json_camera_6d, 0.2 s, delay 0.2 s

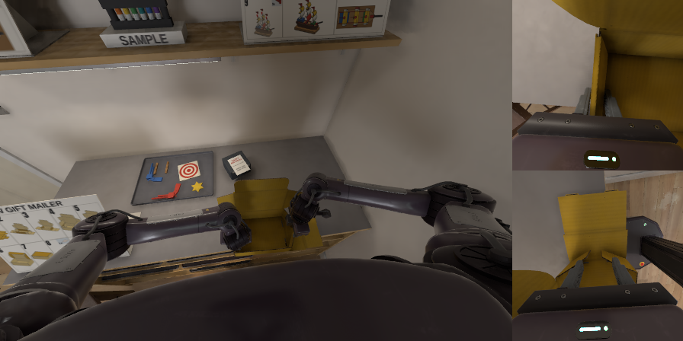R 155 232 701, 0 58 81, 11 81 -58, 54. L -86 278 718, -13 36 93, 99 -2 14, 24. Base. Head -9 54. Camera 1587, 0 -58 -82
{"right": {"position": [0.155, 0.232, 0.701], "rotation": [0.994, -0.089, 0.057, 0.105, 0.810, -0.577], "gripper": 0.054}, "left": {"position": [-0.086, 0.278, 0.718], "rotation": [-0.066, -0.934, 0.350, 0.990, -0.016, 0.144], "gripper": 0.024}, "base": [0.000, 0.000, 0.000], "head": [-0.150, 0.950]}

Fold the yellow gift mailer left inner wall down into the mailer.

{"right": {"position": [0.155, 0.233, 0.702], "rotation": [0.994, -0.090, 0.058, 0.107, 0.809, -0.577], "gripper": 0.054}, "left": {"position": [-0.086, 0.276, 0.715], "rotation": [-0.058, -0.933, 0.356, 0.985, 0.004, 0.170], "gripper": 0.021}, "base": [0.000, 0.000, 0.000], "head": [-0.151, 0.950]}
